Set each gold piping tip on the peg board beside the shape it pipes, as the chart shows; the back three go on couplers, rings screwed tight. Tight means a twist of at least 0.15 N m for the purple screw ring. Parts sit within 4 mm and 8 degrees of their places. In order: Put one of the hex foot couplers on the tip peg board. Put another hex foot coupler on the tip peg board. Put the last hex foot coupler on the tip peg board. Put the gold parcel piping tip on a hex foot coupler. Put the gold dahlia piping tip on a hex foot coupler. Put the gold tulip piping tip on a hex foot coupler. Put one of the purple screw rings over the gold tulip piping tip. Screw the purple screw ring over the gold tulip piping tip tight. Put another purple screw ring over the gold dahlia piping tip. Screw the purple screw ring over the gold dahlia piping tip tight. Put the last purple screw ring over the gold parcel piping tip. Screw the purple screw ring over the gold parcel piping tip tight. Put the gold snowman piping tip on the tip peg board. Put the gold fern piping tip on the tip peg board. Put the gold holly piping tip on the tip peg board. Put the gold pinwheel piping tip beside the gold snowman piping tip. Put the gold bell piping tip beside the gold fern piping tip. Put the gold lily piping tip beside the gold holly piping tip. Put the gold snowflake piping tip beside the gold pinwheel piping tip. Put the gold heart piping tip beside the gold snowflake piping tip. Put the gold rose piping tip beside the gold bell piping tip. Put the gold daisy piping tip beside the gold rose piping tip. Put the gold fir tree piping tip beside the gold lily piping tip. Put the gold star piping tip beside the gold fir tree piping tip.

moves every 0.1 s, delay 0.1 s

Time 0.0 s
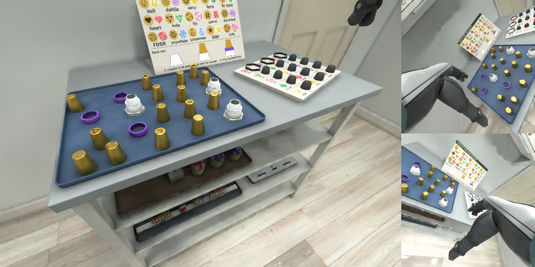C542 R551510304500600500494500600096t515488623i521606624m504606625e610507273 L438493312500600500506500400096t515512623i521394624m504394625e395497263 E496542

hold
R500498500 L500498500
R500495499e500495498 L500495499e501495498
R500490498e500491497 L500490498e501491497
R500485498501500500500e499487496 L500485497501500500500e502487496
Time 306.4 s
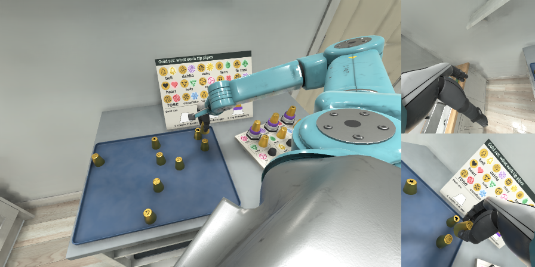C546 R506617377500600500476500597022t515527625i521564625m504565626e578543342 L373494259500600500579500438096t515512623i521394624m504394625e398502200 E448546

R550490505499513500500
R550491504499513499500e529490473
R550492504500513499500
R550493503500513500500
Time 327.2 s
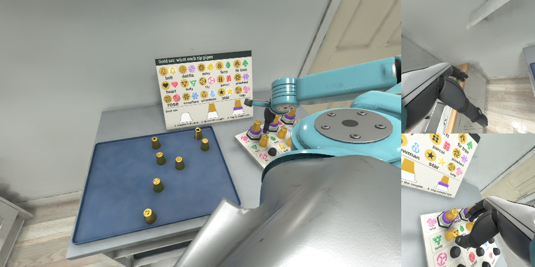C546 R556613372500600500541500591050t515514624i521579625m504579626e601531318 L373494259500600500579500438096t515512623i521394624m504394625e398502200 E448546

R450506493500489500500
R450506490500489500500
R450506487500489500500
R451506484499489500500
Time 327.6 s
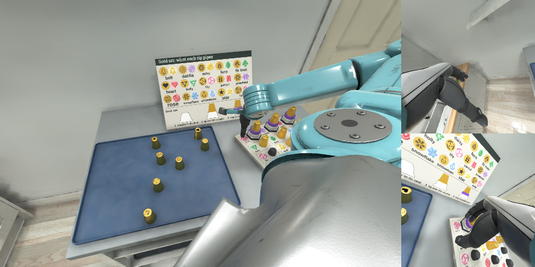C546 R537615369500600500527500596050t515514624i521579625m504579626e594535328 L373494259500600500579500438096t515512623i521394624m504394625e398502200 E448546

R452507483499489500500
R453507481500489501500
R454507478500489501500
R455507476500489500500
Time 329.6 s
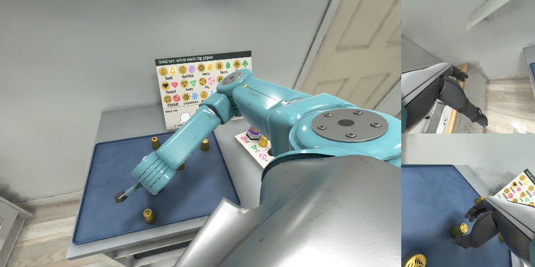C546 R463632326501600500465500594050t515514624i521579625m504579626e524565349 L373494259500600500579500438096t515512623i521394624m504394625e398502200 E448546

R501510500e499502499
R500506500
hold
hold
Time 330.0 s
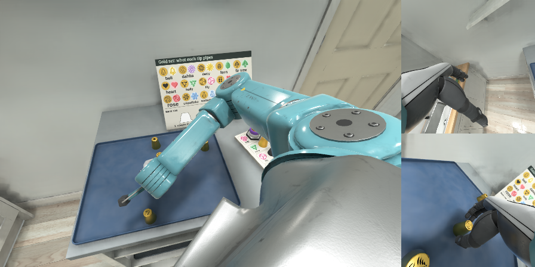C546 R463637326500600500466500594050t515514624i521579625m504579626e524566348 L373494259500600500579500438096t515512623i521394624m504394625e398502200 E448546

hold
Rt500505500i500495500m500495500
hold
Rt500505500i500495500m500494500
Rt500504500i500495500m500494500
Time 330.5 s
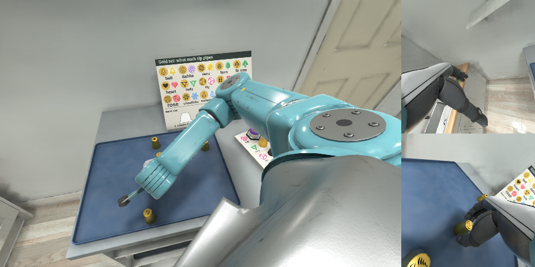C546 R463637326500600500465500594041t515518624i521575625m504574626e524566348 L373494259500600500579500438096t515512623i521394624m504394625e398502200 E448546

Rt500504500i500495500m500494500
Ri500495500m500494500
Rt500504500i500495500m500494500
Rt500504500i500495500m500494500
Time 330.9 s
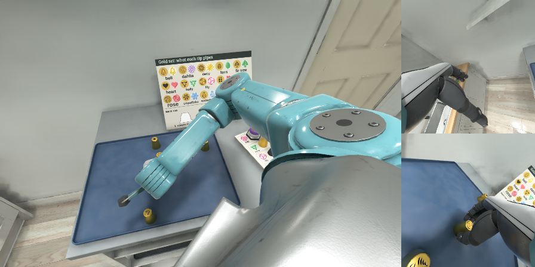C546 R463637326500600500465500594032t515522624i521569625m504568626e524566348 L373494259500600500579500438096t515512623i521394624m504394625e398502200 E448546

Rt500504500i500495500m500494500
Rt500504500i500495500m500494500
Rt500499500i500495500m500499499
Rt500501500i500499500m500498499
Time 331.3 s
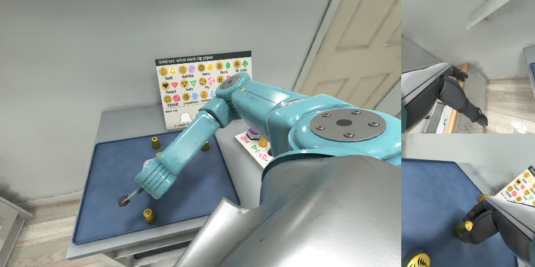C546 R463637326500600500465500594025t515524625i521564626m504563626e524566348 L373494259500600500579500438096t515512623i521394624m504394625e398502200 E448546

R500501500t500506499i500498499m500497499
Rt501512498i500496499m500496499
Rt501511498i500496499
Ri500495499m500495499
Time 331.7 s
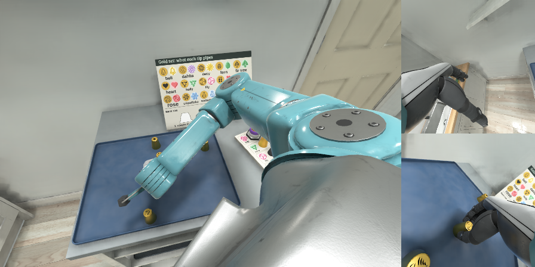C546 R463637326500600500465500594023t516525625i521563625m504563626e524566348 L373494259500600500579500438096t515512623i521394624m504394625e398502200 E448546

Rt500510498m500495498
hold
Rt500511497i500495498
R500500500t500510498
R500495500
R500488501
R500482501
R500478501
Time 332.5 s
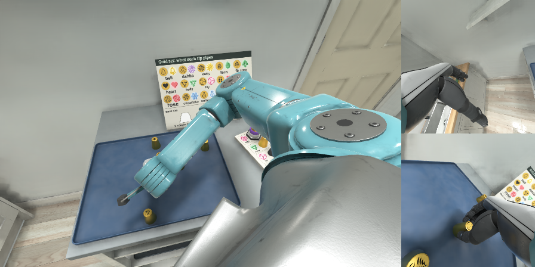C546 R463633326500600500465500594023t515525624i521562625m504562626e525564349 L373494259500600500579500438096t515512623i521394624m504394625e398502200 E448546

R504477503500501500500
R510480508500503500500
R519485516500506500500e521486507
R527491524500508500500
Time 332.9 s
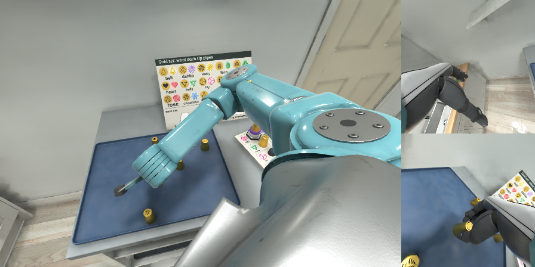C546 R465625328500600500467500594023t515524624i521562625m504562626e527561350 L373494259500600500579500438096t515512623i521394624m504394625e398502200 E448546

R534494531500511500500
R538496533499512500500
R540496533500513500500
R540496531500513499500
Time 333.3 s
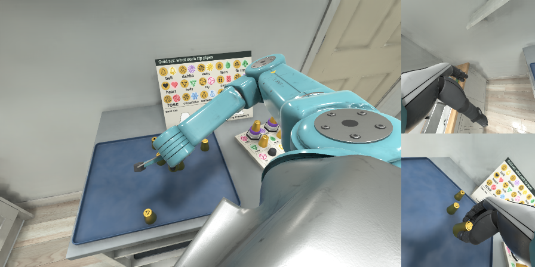C546 R478622340500600500482500598023t515525624i521562625m504562626e544556352 L373494259500600500579500438096t515512623i521394624m504394625e398502200 E448546

R541496528500513499500
R542495526500514500500
R544495524501514500500
R546496522501514500500
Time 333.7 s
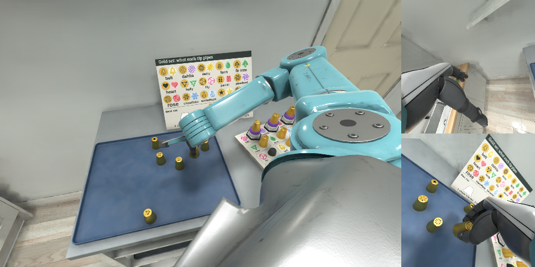C546 R496620352500600499501501600023t515525624i521562625m504562626e562550349 L373494259500600500579500438096t515512623i521394624m504394625e398502200 E448546

R548496519500513499500
R550496517500513499500
R550496514500514500500
R550496510500514500500e534485474 Le500500501
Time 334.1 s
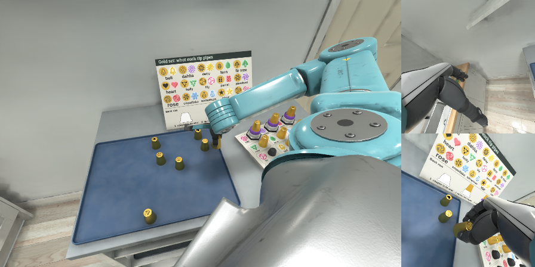C546 R517618361500600500521500598023t515525624i521562625m504562626e579543341 L373494259500600500579500438096t515512623i521394624m504394625e398502200 E448546

R551497506500514500500
R552498504500513500500
R553498501500513499500
R551498500500513499500
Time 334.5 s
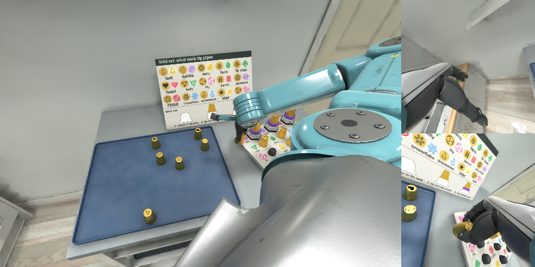C546 R539617364500600500540500592023t515525624i521562625m504562626e593536329 L373494259500600500579500438096t515512623i521394624m504394625e398502200 E448546

R549498498500512500500e521487468
R546499497501511500500
R538502496501510500500
R530505496500508499500
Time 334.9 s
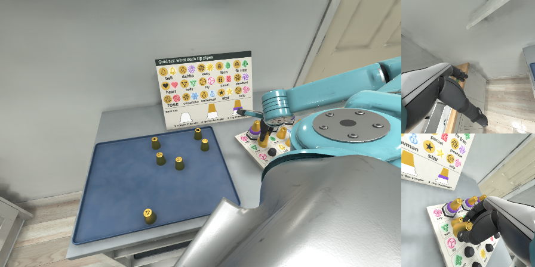C546 R562617363500600500558500582022t515525624i521562625m504562626e603529314 L373494259500600500579500438096t515512623i521394624m504394625e398503200 E448546

R521510497500505499500
R514516498500504500500
R508521499
R503524500
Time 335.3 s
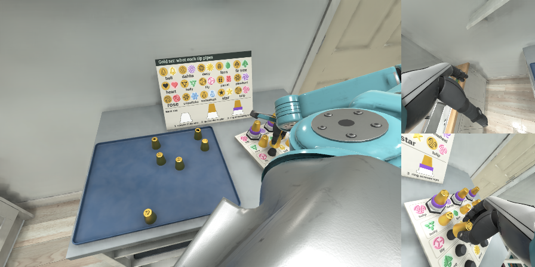C546 R570622362500600500564500577022t515525624i521562625m504562626e603529314 L373494259500600500579500438096t515512623i521394624m504394625e398503200 E448546

R500521500
R500515501
R500511501
R500509500
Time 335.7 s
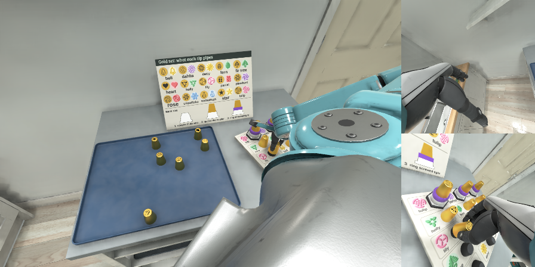C546 R570629362500600500564500577022t515525624i521562625m504562626e601532317 L373494259500600500579500438096t515512623i521394624m504394625e398503200 E448546

R500508500
R500506500
R500504500
hold
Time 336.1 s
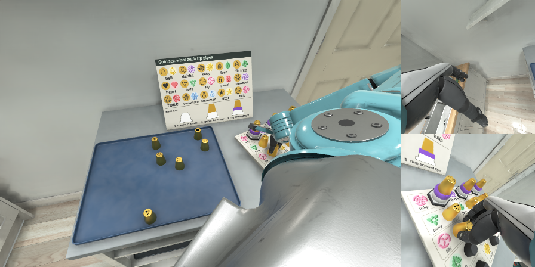C546 R570633362500600500564500577022t515525624i521562625m504562626e600533320 L373494259500600500579500438096t515512623i521394624m504394625e398502200 E448546

hold
Rt500508498i499497499m501497499
Rt500503500i500499500m500499500
Rt500499500i500501500m500501500
Rt500499500i500501500
Rt500498500i500502500m500502500
Rt500498500i500503500m500503500
Rt500495500i500507500m500508500
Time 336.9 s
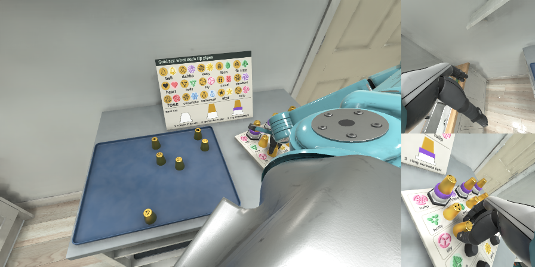C546 R570633362500600500564500577027t515522625i521564625m504564626e600533320 L373494259500600500579500438096t515512623i521394624m504394625e398503200 E448546

Rt500490499i500512500m500514499
Ri500512500m500513499
Rt500496500m500508500
Ri500504500
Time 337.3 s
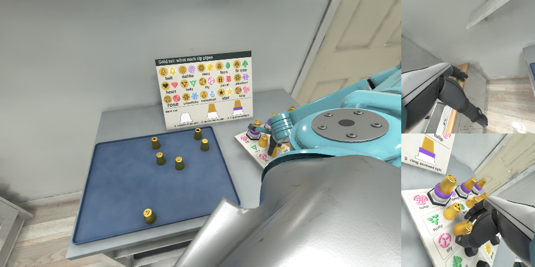C546 R570633362500600500564500577048t515514624i521577625m504578625e600533320 L373494259500600500579500438096t515512623i521394624m504394625e398503200 E448546

hold
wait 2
R500494500e504500494
R500488500
R500482500
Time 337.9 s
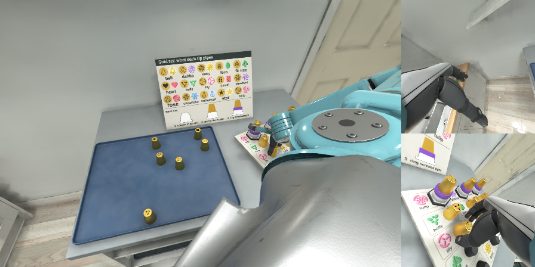C546 R570632362500600500564500577050t515514625i521579625m504579626e601533318 L373494259500600500579500438096t515512623i521394624m504394625e398503200 E448546

R499478500
R494477500500498500500
R487479500500496500500
R475485501500494500500
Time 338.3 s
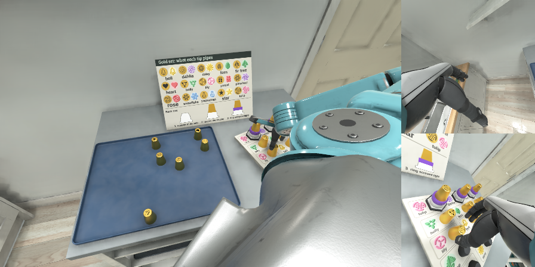C546 R569624362500600500563500578050t515514625i521579625m504579626e603530314 L373494259500600500579500438096t515512623i521394624m504394625e398503200 E448546

R463492502499491500500
R453497503500489500500
R449499503500488500500
R448500501500487500500
